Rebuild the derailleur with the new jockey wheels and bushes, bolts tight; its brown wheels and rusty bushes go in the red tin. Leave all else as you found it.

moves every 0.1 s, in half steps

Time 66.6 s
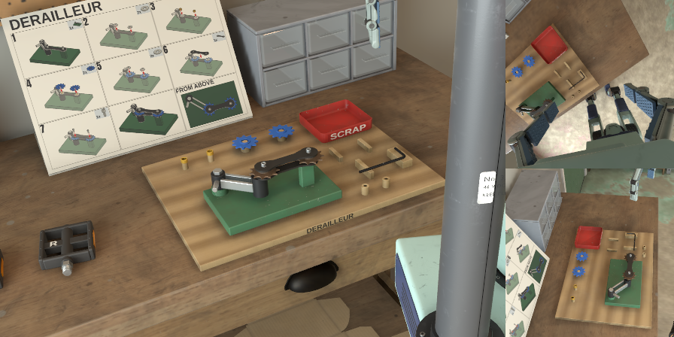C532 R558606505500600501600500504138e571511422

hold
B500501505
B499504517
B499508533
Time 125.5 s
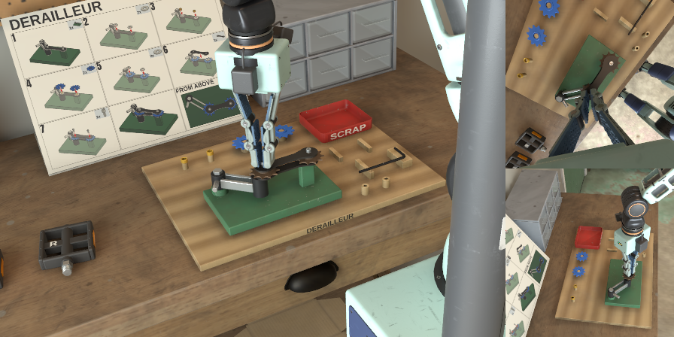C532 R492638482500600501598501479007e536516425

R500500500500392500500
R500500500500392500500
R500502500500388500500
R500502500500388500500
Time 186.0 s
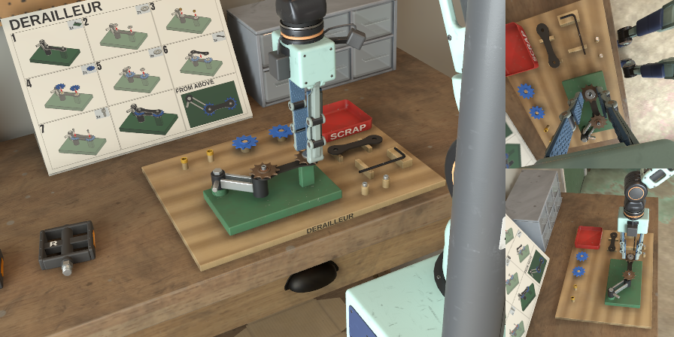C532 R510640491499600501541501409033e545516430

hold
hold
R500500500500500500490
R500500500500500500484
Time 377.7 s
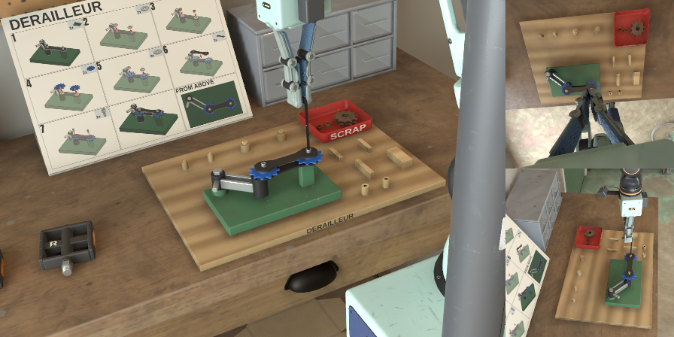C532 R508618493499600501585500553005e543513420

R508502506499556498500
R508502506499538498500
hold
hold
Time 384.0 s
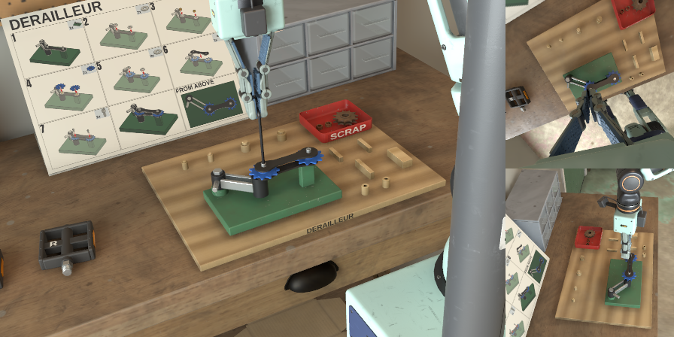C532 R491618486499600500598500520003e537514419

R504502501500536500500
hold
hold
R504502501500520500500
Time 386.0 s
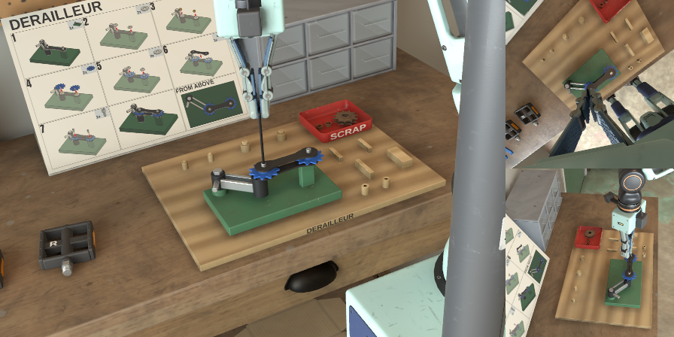C532 R492618486499600501600501504003e538514418

hold
R500500500
hold
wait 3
R499502509489500500500
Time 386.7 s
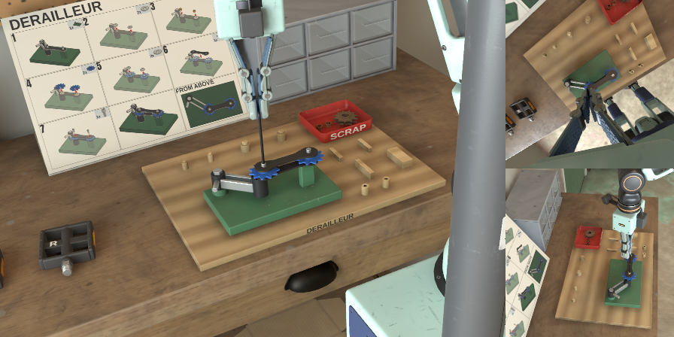C532 R492618486499600501600501509003e538514418

R497504516480500498500
R496504514
R499502504497500499538
hold
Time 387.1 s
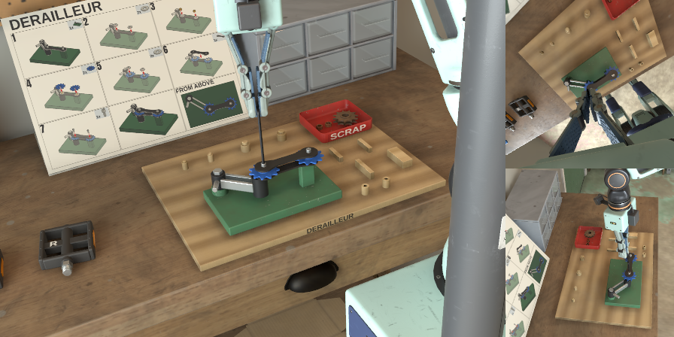C532 R492619488500600491600500509008e533517424

hold
hold
hold
hold
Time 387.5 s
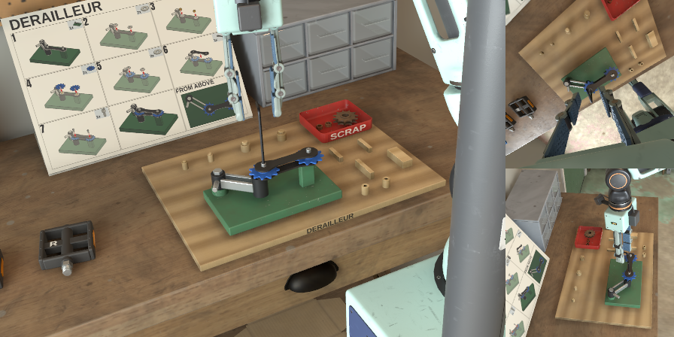C532 R492619488500600492600500508044e533517423

R500500500500502500500
R499504496504516494500
R498506494509532488500
R495508491514544485500
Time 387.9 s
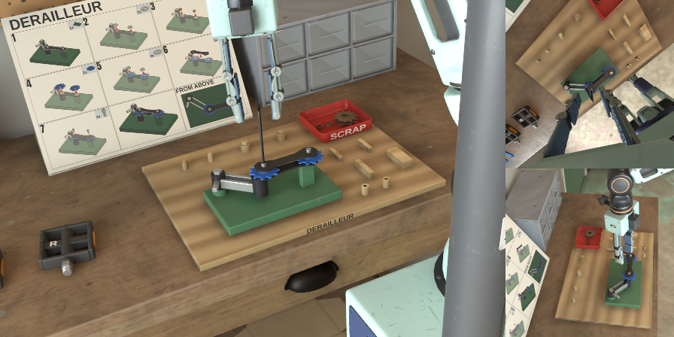C532 R491620487505600496599495491044e532517422

R497512491515554482500
R495514491516558479500e464510481
R495514493518562479500e454516482
R495514491520566478500
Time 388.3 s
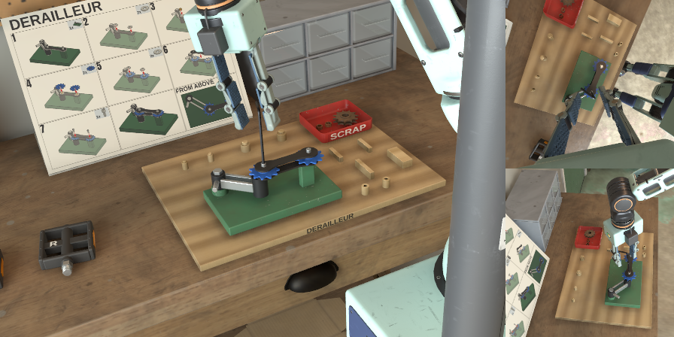C532 R490623485520598503583484447044e525519418

R497516492519568476500
R496516495518568479500
R497516497518566479500
R499514496518562479500
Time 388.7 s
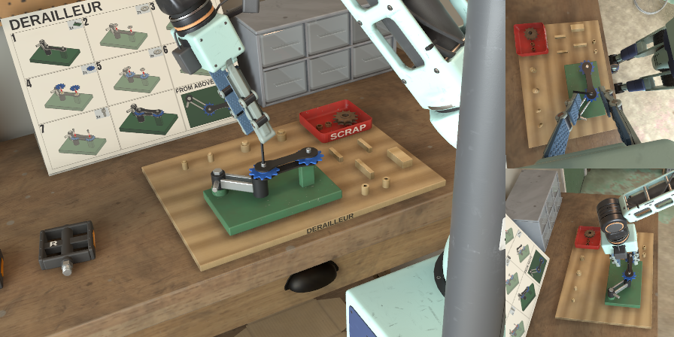C532 R490626484538593501543483411044e512526417

R501512496515554482500
R501510497514548485500
R501510497511540488500
R499506498506520492500
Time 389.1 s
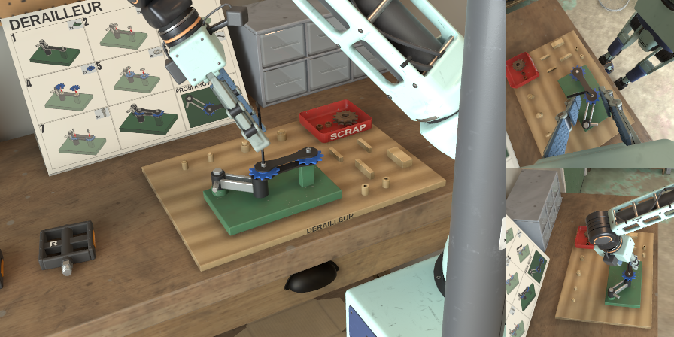C532 R490628483547588495510489401044e502534418

R500502500501506497460
R500500500500500500460
R500500500500500500460
R499500498500500500462
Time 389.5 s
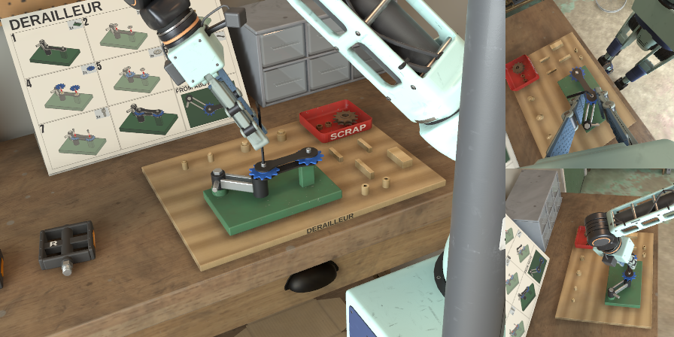C532 R490629483547588495509489401020e501535419

hold
hold
hold
hold
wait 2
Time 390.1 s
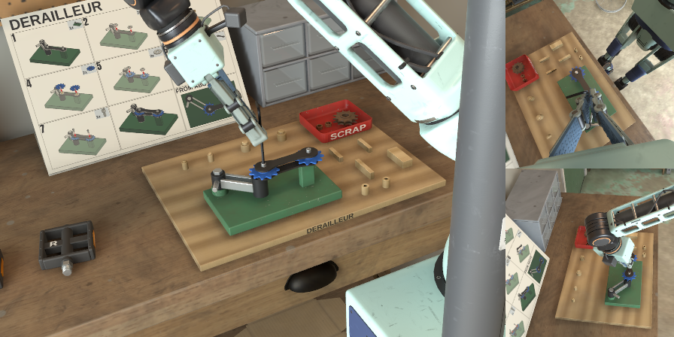C532 R490629483547588495509489401004e501534419

R500494500
R500490500
R500486500
R503482501501500502500
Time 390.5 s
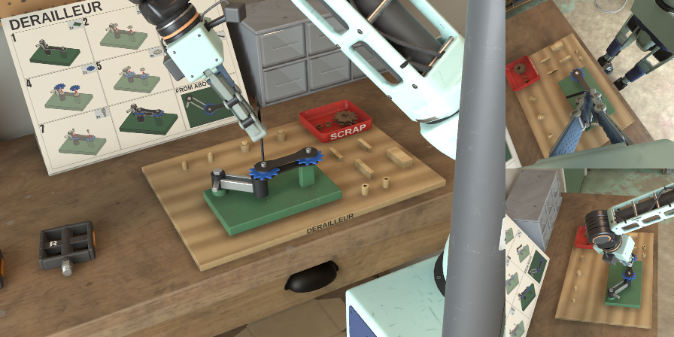C532 R490626483547588495509489401004e502534418

R514480504500498511500
R530480506498498520500
R553488513498496537500
R569498520496494550500
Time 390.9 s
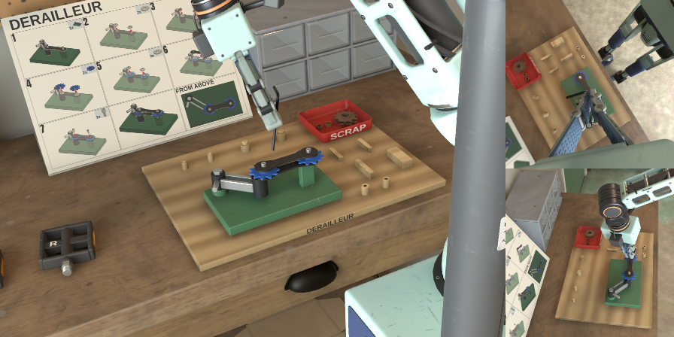C532 R498623485527596495514491401004e514524417

R578504521494494555500
R574508523494494555500
R572514523492492556500
R574516523490492555500
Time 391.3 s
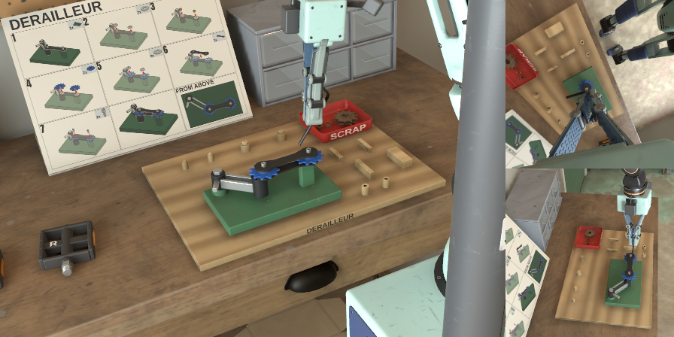C532 R515626490486598490523493403004e538515421

R573518525490492555500
R569524527490490555500
R565534528489490553500
R564546530487490553500
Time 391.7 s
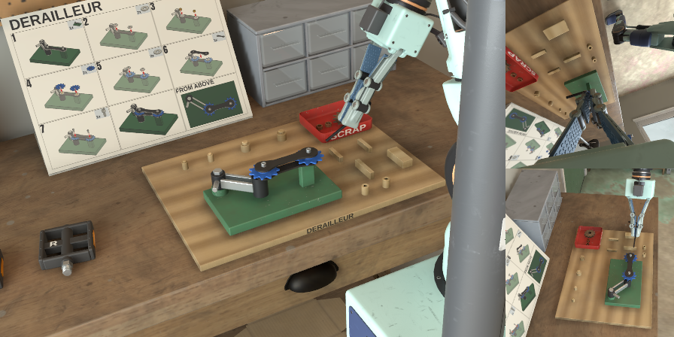C532 R530632496449583479532496405004e543520439

R561562527487490553500
R558576526486490551500
R550578523487492547500e566628634
R541570520488494538500
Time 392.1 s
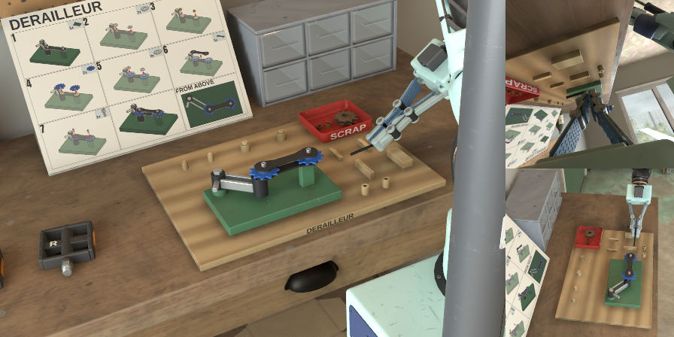C532 R542648501424556467540499408004e555544472

R527552510492496526500
R515534505496498514500
R503516501
hold
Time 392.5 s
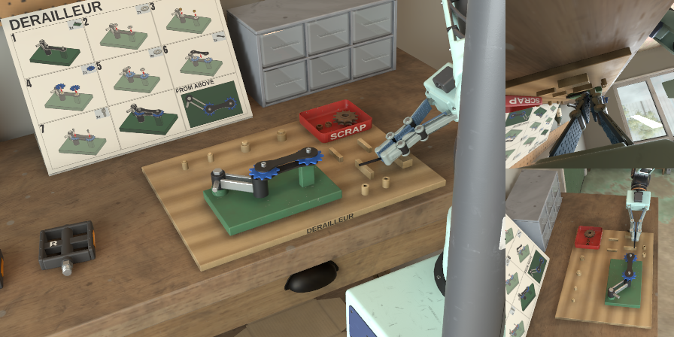C532 R545655503420547464541501409004e563558481

R499500498499500498500
hold
hold
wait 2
R501508502
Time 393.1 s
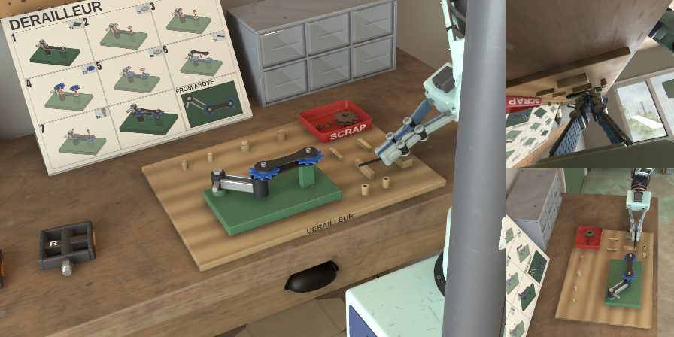C532 R545655502420548464541500409004e563558480

R501516502
R500516500
R499512498
hold
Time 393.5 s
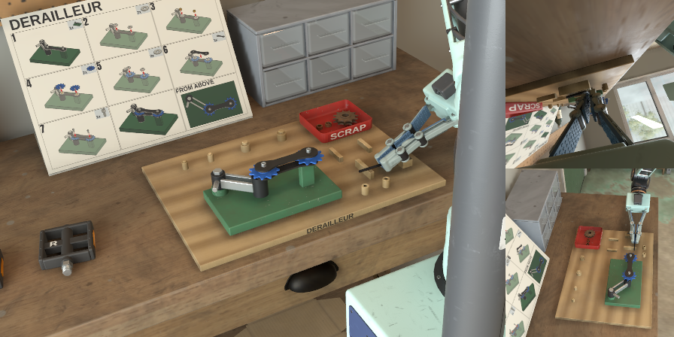C532 R545658502420547464541500409004e563560482

R500504500
hold
hold
hold
R500502500500500500514
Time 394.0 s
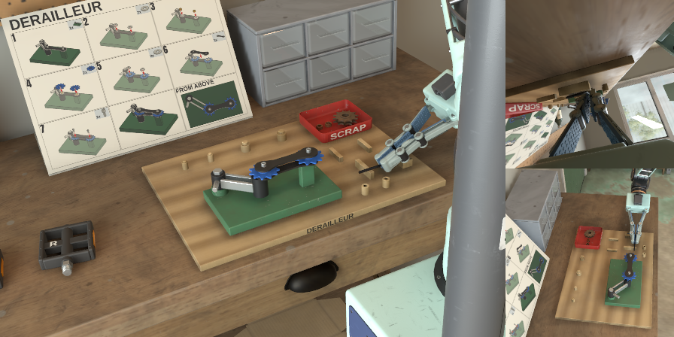C532 R545658502420548464541500409004e563560482

hold
hold
hold
hold
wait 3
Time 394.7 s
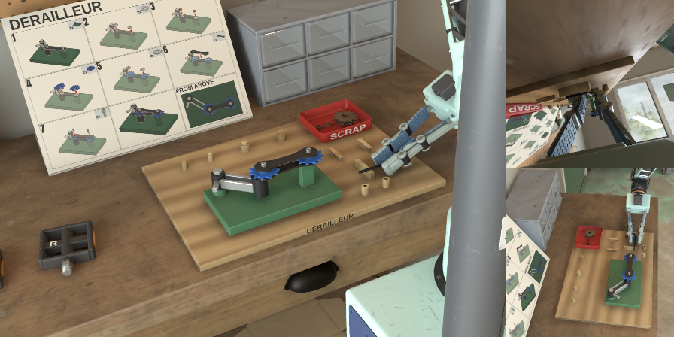C532 R545658502420548464541500409020e563560482

R501494502
R500490500
R500484500
R500478500
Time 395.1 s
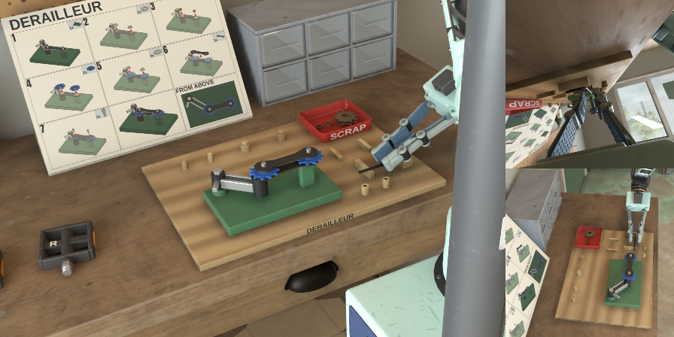C532 R545655503420548464541500409020e563559481

R504460499504498492500
R508438497509494482540
R511420496515490471540
R516408497518488462540e448400419
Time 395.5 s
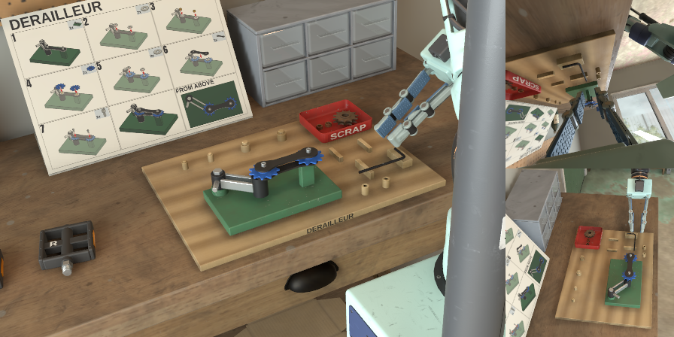C532 R547641502431563465546501411031e558545472

R518400496521486459540e446400402
R518400496524486460533e458410394
R518408496523488462500
R515420495520490465500
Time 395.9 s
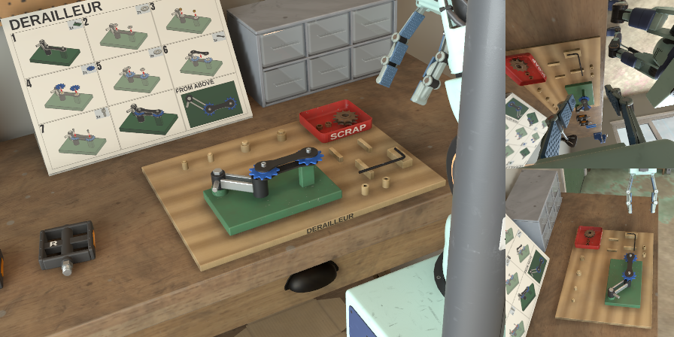C532 R551619501456586473553501415071e549525450

R509444497515492476500
R504468499508494487500
R503484501
hold
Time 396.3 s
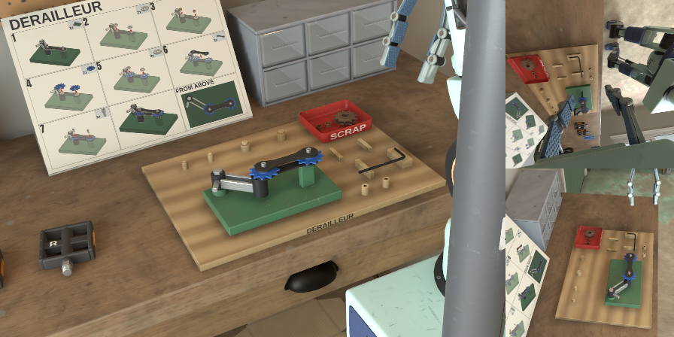C532 R552613501465591477556501417071e548519439

hold
hold
hold
hold
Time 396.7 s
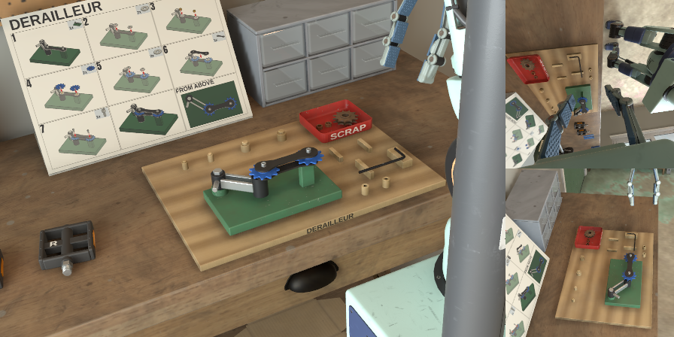C532 R552613501465591477556500417071e548519439

hold
hold
hold
hold
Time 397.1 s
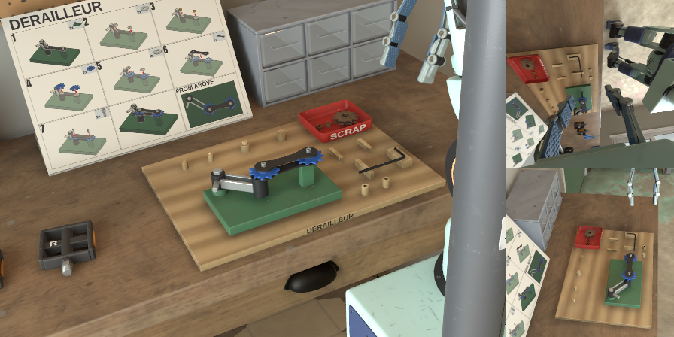C532 R552613501465591477556500417071e548519439

done
